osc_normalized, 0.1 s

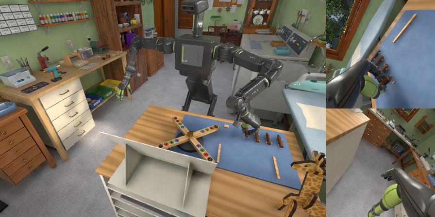R 396 -415 863, 0 0 -100, 100 0 0, 96, tips 15 -12 123, 21 106 124, 4 106 125, -13 107 122, -28 104 102. L 390 482 888, -30 -6 -95, 20 -98 0, 11, tips 15 -30 124, 24 -56 126, 7 -55 125, -10 -41 57, -21 -40 52. Base. Camera 1193 465 1503, -69 -46 -56, -54 84 -3

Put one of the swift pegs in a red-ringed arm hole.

[0.000, 0.000, 0.000, 0.000, 0.000, 0.000, -1.00, 0.000, 0.000, 0.000, 0.000, 0.000, 0.000, 0.000, 0.000, 0.000, 0.000, 0.000, 0.000, 0.000, 0.000, 0.000, 0.042, -0.043, 0.051, -0.003, -0.053, -0.014, 1.00, 0.000, 0.000, 0.000, 0.000, 0.000, 0.000, 0.000, 0.000, 0.000, 0.000, 0.000, 0.000, 0.000, 0.000, 0.000, 0.000, 0.000, 0.000]
